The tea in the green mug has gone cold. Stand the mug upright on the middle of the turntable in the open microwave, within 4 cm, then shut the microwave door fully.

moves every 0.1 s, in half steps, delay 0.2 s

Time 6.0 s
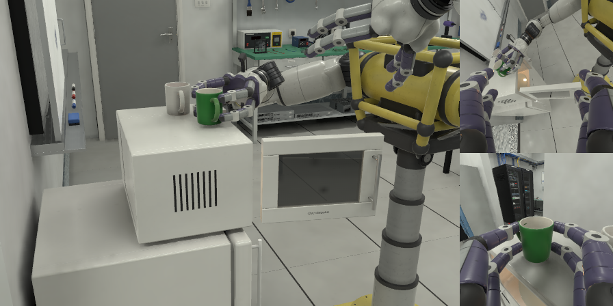C521 R488592593443509418418500557071t529452734i529549734m471547734r471453734e510634767 L580552547461559571590539517202t529617735i529383734m471383734r471617734e679596459

R589478491500524500500e492496375
R602486489500528500500e496492347
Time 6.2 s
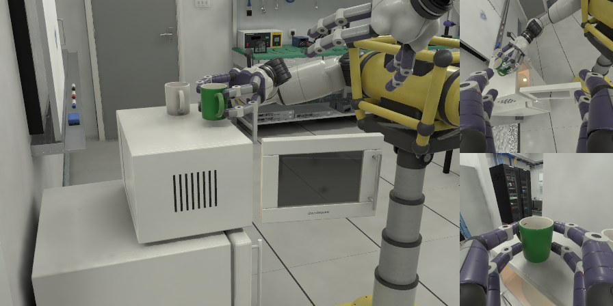C521 R493589593440509420420500560071t529452734i529549734m471547734r471453734e509632762 L580552547461559571590539517202t529617735i529383734m471383734r471617734e679596459

R609492490500528500500e502492342
R599498492500524500500
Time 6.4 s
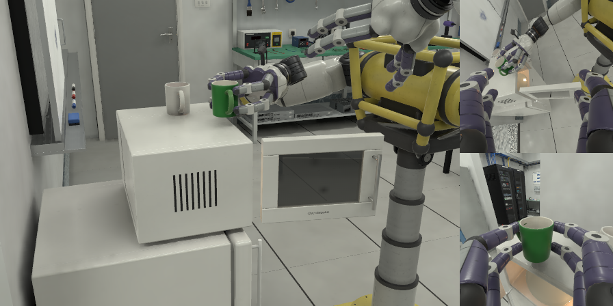C521 R503587592434509426425500567071t529452734i529549734m471547734r471453734e508632751 L580552547461559571590539517202t529617735i529383734m471383734r471617734e679596459

R582508499500516500500e529530378
R563520502502510501500e545570404
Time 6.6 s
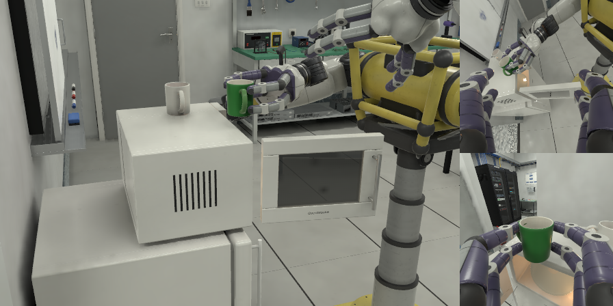C521 R513587592427508432432500573071t529452734i529549734m471547734r471453734e508631736 L580552547461559571590539517202t529617735i529383734m471383734r471617734e679596459

R545542506502508501500e555600433
R531560509500510500500e561612457
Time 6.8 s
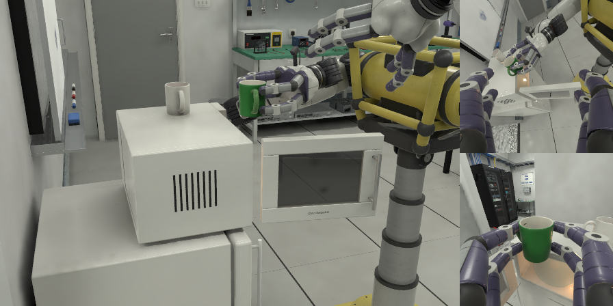C521 R521588592424508435435500576071t529452734i529549734m471547734r471453734e511634723 L580552547461559571590539517202t529617735i529383734m471383734r471617734e679596459

R521588512498514499500e552602486
R510602514497516501500e539578510
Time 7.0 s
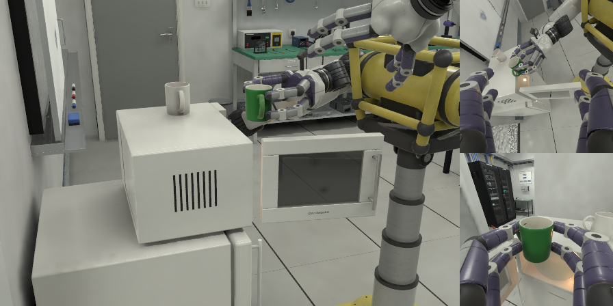C521 R525593593423509437437499577071t529452734i529549734m471547734r471453734e516643716 L580552547461559571590539517202t529617735i529383734m471383734r471617734e679596459

R501610515499516502500e529562526
R494612517502516501500e527558531
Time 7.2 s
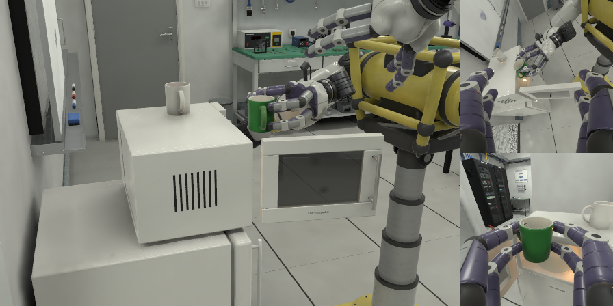C521 R527599594421510440439500580071t529452734i529549734m471547734r471453734e522654714 L580552547461559571590539517202t529617735i529383734m471383734r471617734e679596459

R483610517503514499500e525552537
R476604519501514498500e524550543
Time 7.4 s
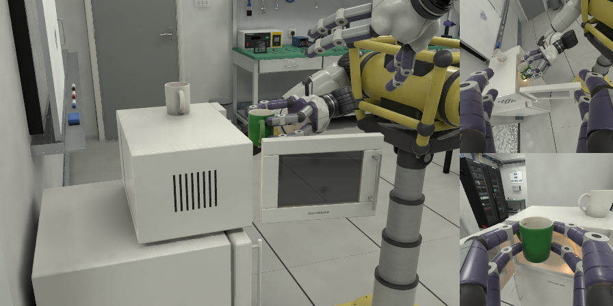C521 R527614596417508445445500584071t529452734i529549734m471547734r471453734e525661717 L580552547461559571590539517202t529617735i529383734m471383734r471617734e679596459

R468588518501512498500e541566545
R466572517501510498500e558582543
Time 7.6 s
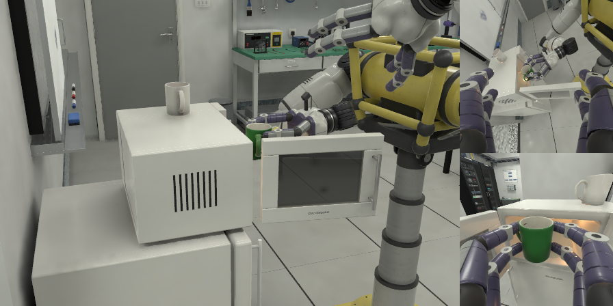C521 R524625598414508450450500586071t529452734i529549734m471547734r471453734e527667722 L580552547461559571590540517202t529617735i529383734m471383734r471617734e679596459

R468550516501506496500e559576535
R474534512501504498500e550560527
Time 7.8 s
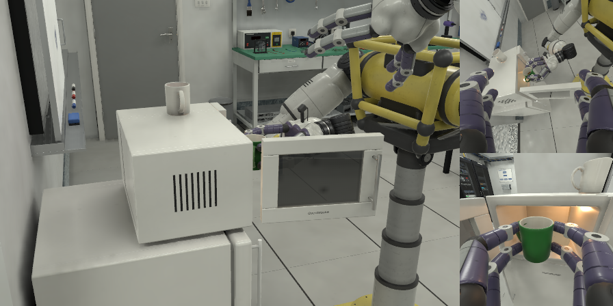C521 R521634600412508454454500589071t529452734i529549734m471547734r471453734e531673726 L580552547461559571590540517202t529617735i529383734m471383734r471617734e679596459

R485514507e529532515
hold
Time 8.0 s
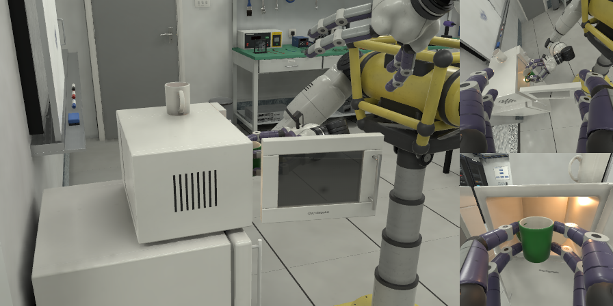C521 R517639602411509456456500590071t529452734i529549734m471547734r471453734e538682730 L580552547461559571590540517202t529617735i529383734m471383734r471617734e679596459

hold
R502498501
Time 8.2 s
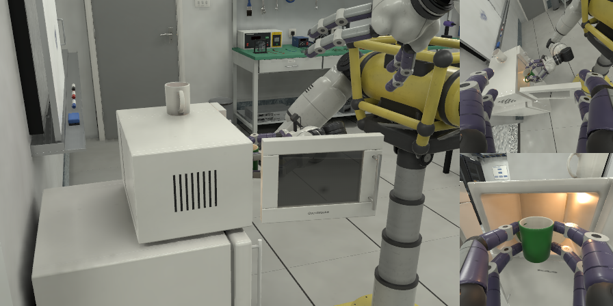C521 R516641603410509456456500590071t529452734i529549734m471547734r471453734e541686732 L580552547461559571590540517202t529617735i529383734m471383734r471617734e679596459

R498500499 Lt500494500i500506500m500506500r500494500
R481504493e516514502 Lt500488500i500512500m500512500r500488500
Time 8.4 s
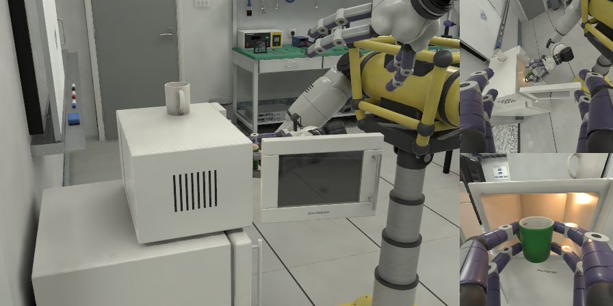C521 R516641603411509456456500590071t529452734i529549734m471547734r471453734e541686733 L580552547461559571590540517202t529617735i529383734m471383734r471617734e679596459

R463508484e526526504 Lt500489500i500512500m500512500r500488500
R448514478500500500500e516516508 Lt500491500i500511500m500511500r500489500
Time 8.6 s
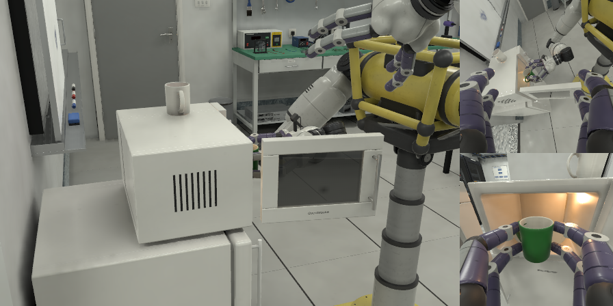C521 R515641602411509456456500590071t529452734i529549734m471547734r471453734e541686733 L580552547461559571590540517201t529613735i529387735m471387735r471613735e679596459

R438516477e495498513 Lt500494500i500511500m500511500r500489500
R430514476e484486515 Lt500495500i500511500m500511500r500489500
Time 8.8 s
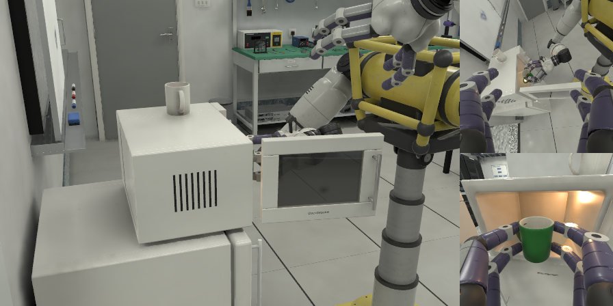C521 R511642600410509457456500590071t529452734i529549734m471547734r471453734e544689733 L580552547461559571590540517184t529605735i529396735m471396735r471604735e679596459

R429514473e482484513 Lt500494500i500511500m500511500r500489500
R428512471e481482510 Lt500493500i500511500m500511500r500489500
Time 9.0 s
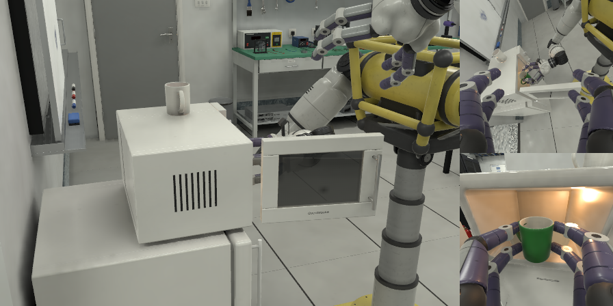C521 R504644598410509457457500590071t529452734i529549734m471547734r471453734e544689733 L580552547461559571590540517173t529601735i529402735m471402735r471598735e679596459

R427510473e481482506 Lt500492500i500511500m500511500r500489500
R429506473e489492500 Lt500492500i500511500m500511500r500489500
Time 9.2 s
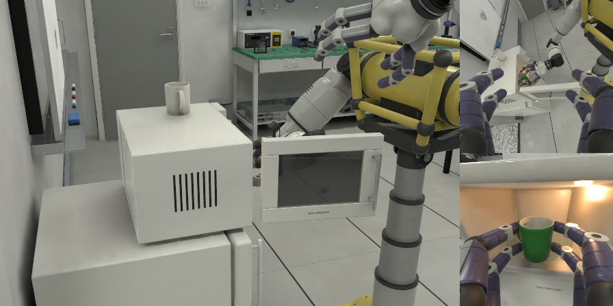C521 R496646594410509457457500590071t529452734i529549734m471547734r471453734e542687734 L580552547461559571590540517163t529597735i529409735m471409735r471591735e679596459

R433502475e511510493 Lt500491500i500511500m500511500r500489500
R442498478e512510492 Lt500491500i500512500m500512500r500488500
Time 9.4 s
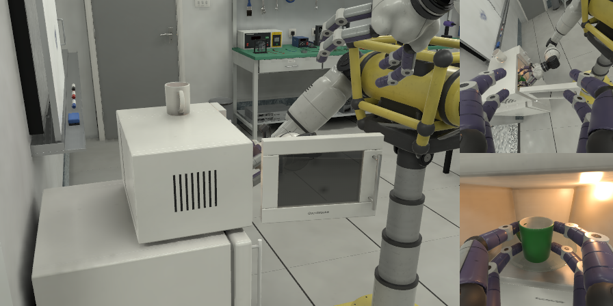C521 R488647591410509457457500590071t529452734i529549734m471547734r471453734e541685734 L580552547461559571590540517151t529592735i529416735m471416735r471584735e679596459

R451498482e500498496 Lt500491500i500512500m500512500r500488500
R461502485e491490501 Lt500491500i500512500m500512500r500488500
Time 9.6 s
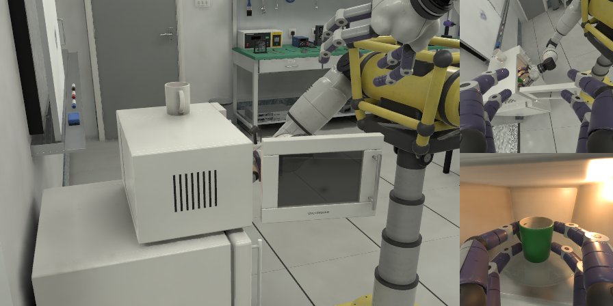C521 R481647589410509457457500590071t529452734i529549734m471547734r471453734e542686732 L580552547461559571590539517139t529586735i529422735m471422735r471578735e679596459

R468504488e491490501 Lt500491500i500512500m500512500r500488500
R479506492e495496502 Lt500490500i500512500m500512500r500488500
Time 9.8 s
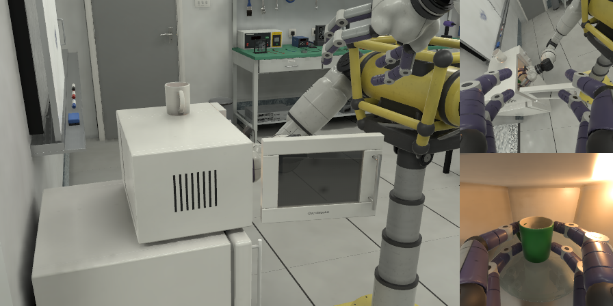C521 R476647587410509457457500590071t529452734i529549734m471547734r471453734e542686731 L580552547461559571590539517126t529581735i529430735m471430735r471570735e679596459

R484510496e496500505 Lt500490500i500512500m500512500r500488500
R491512496e500500506 Lt500490500i500512500m500512500r500488500
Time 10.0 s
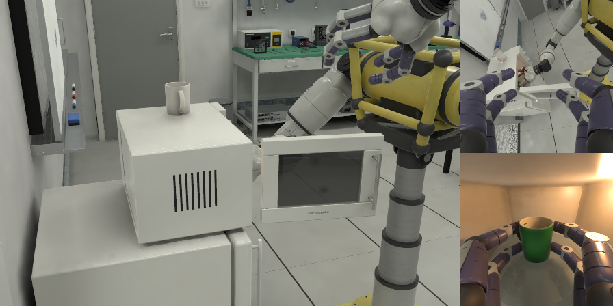C521 R474648586410509457457500590071t529452734i529549734m471547734r471453734e541685731 L580552547461559571590539517116t529576735i529435735m471435735r471565735e679596459

R496510499 Lt500489500i500512500m500512500r500488500
R500504500 Lt500488500i500512500m500512500r500488500
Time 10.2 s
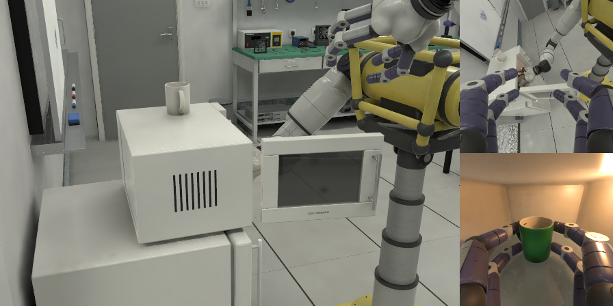C521 R472649585410509457456500590071t529452734i529549734m471547734r471453734e541685731 L580552547461559571590540517099t529568735i529444735m471444735r471556735e679596459

Lt500488500i500512500m500512500r500488500
R500502500 Lt500488500i500513500m500513500r500488500
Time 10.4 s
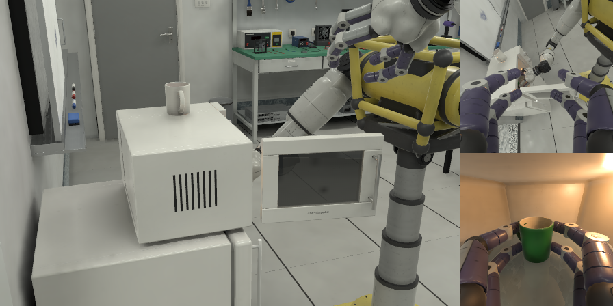C521 R472650585410508456456500590071t529452734i529549734m471547734r471453734e541685731 L580552547461559571590540517085t529562735i529451735m471451735r471549735e679596459

Lt500488500i500512500m500512500r500488500
Lt500487500i500513500m500513500r500487500
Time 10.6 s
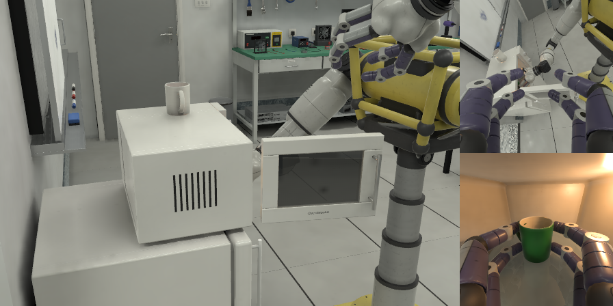C521 R472650585410509456456500590071t529452734i529549734m471547734r471453734e541685731 L580552547461559571590540517070t529554735i529458735m471458735r471542735e679596459

Lt500487500i500513500m500513500r500487500
Lt500487500i500506500m500506500r500494500
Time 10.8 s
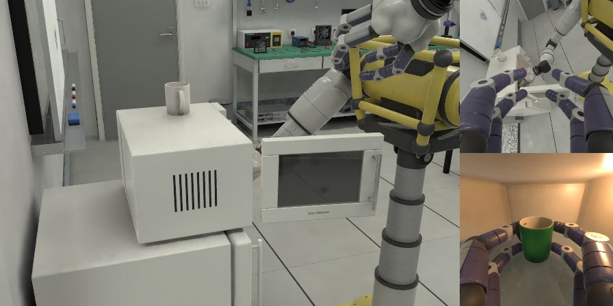C521 R472650585410509456456500590071t529452734i529549734m471547734r471453734e541685731 L580552547461559571590540517055t529546735i529465735m471465735r471535735e679596459

Lt500487500i500506500m500506500r500494500
Lt500487500
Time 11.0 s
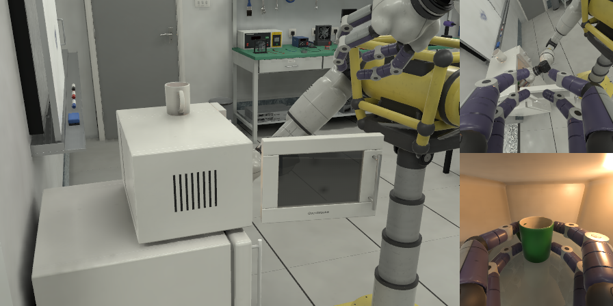C521 R472650585410509456456500590071t529452734i529549734m471547734r471453734e541685731 L580552547461559571590540517039t529538735i529473735m471473735r471527735e679596459

Lt500497499i500507498m500507498r500493498
Rt500521495i500472493m500472493r500528492 Lt500493497i500514495m500514495r500486495
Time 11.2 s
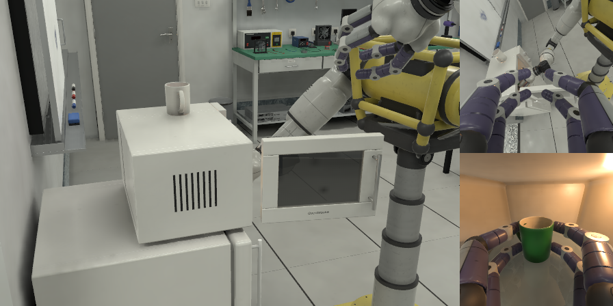C521 R472650585410509456456500590071t529452734i529549734m471547734r471453734e541685731 L580552547461559571590540517029t529530735i529475735m471475735r471525735e679596459

Rt500510498i500486497m500486497r500514497 Lt500498500i500500499m500500499r500499500
Rt500499500i500500501m500500501r500500501 Lt500497501i500496502m500496502r500504502
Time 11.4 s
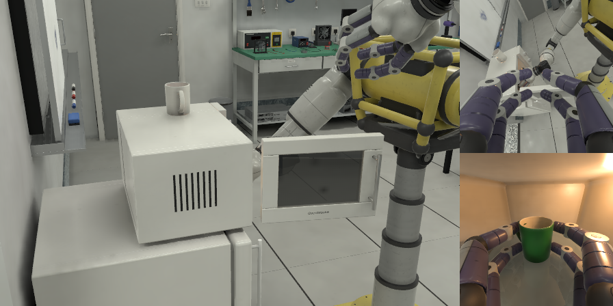C521 R472650585410509456456500590071t529452734i529549734m471547734r471453734e541685731 L580552547461559571590540517022t529525735i529477735m471477735r471523735e679596459

Rt500498500i500502500m500502500r500498500
Rt500496500i500504500m500504500r500496500
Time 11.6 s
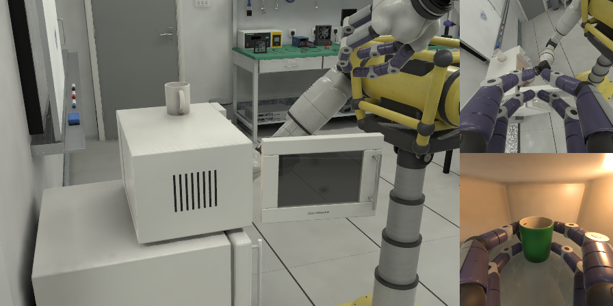C521 R472650585410509456456500590072t529451734i529549734m471548734r471453734e541685731 L580552547461559571590540517014t529523734i529483732m471483732r471517733e679596459

Rt500489500i500511500m500512500r500488500 Li500499500m500499500r500501500
Rt500480500i500518500m500520500r500479500
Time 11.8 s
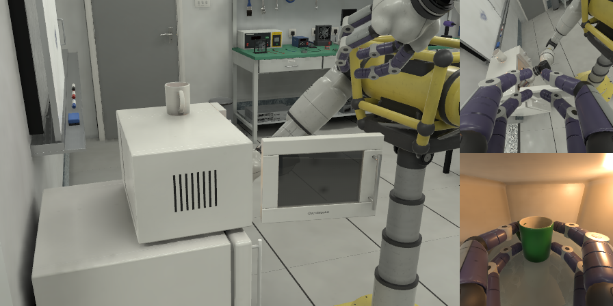C521 R472650585411509456456500590076t529449735i529551735m471550735r471451735e541685731 L580552547461559571590540517019t529523735i529478735m471478735r471522735e679596459

Rt500486500i500514500m500515500r500484500
R500500500t500494500m500508500r500492500
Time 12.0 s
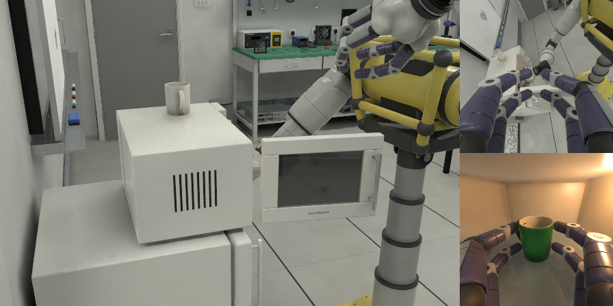C521 R472650585410509456456500590087t529443735i529556735m471556735r471445735e541685732 L580552547461559571590540517020t529523735i529477735m471477735r471523735e679596459

Rm500501500
hold
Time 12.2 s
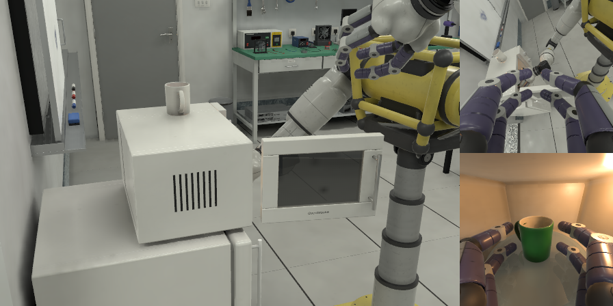C521 R472650585411509456456500590109t529432735i529566735m471567735r471433735e541685732 L580552547461559571590540517020t529523735i529477735m471477735r471523735e679596459

R509498504
R524494511
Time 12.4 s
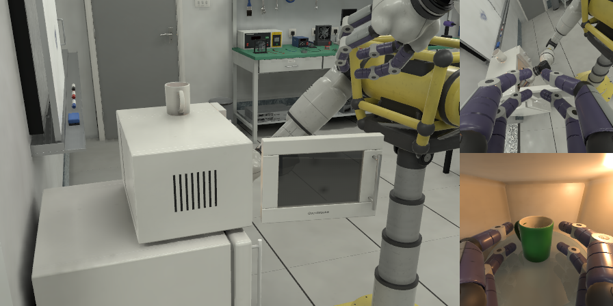C521 R472650585410509456456500590109t529433735i529567735m471567735r471433735e541685732 L580552547461559571590540517020t529523735i529477735m471477735r471523735e679596459

R544490521e507510509
R558488526e509512510
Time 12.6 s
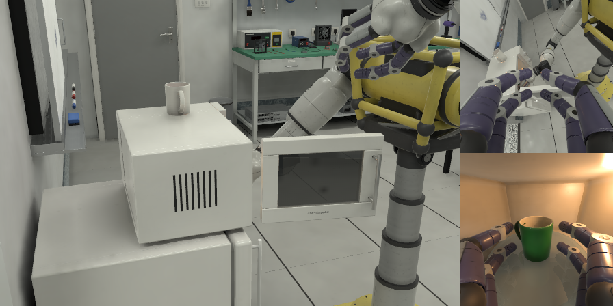C521 R473650585411509456456500590108t529433735i529567735m471567735r471433735e541685732 L580552547461559571590540517020t529523735i529477735m471477735r471523735e679596459

R574486530e517518506
R590482534e523522502
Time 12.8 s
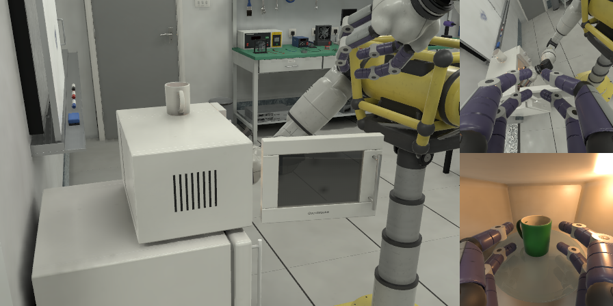C521 R478649588411509456456500590108t529433735i529567735m471567735r471433735e542687733 L580552547461559571590540517020t529523735i529477735m471477735r471523735e679596459

R594482535e526522499
R588486533e526522493
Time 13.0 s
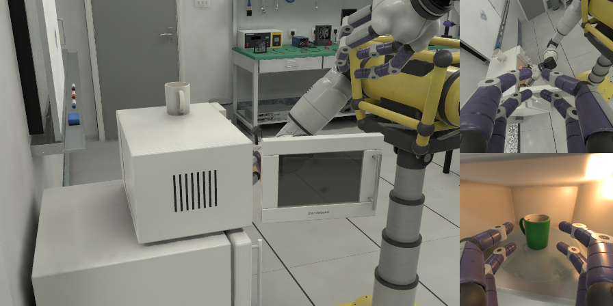C521 R486647591411509455455500589108t529433735i529567735m471567735r471433735e544688735 L580552547461559571590540517020t529523735i529477735m471477735r471523735e679596459

R575488528e525520490
R562492521e522518487
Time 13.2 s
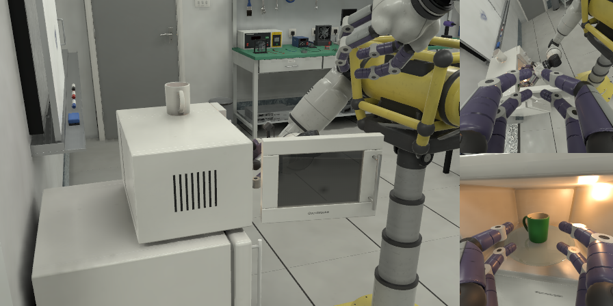C521 R496646595411509455455500589109t529433735i529567735m471567735r471433735e546691736 L580552547461559571590540517020t529523735i529477735m471477735r471523735e679596459

R538494512e516510487
R516496504
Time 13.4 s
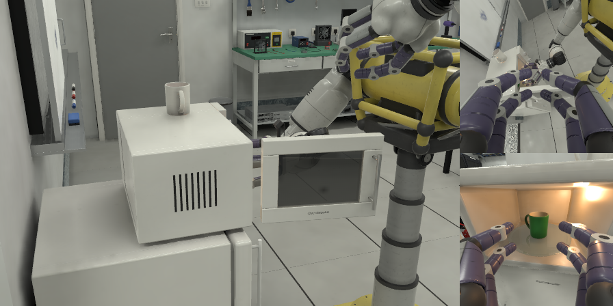C521 R504645598411509455455500589109t529433735i529567735m471567735r471433735e548693736 L580552547461559571590540517020t529523735i529477735m471477735r471523735e679596459

R502498501
hold
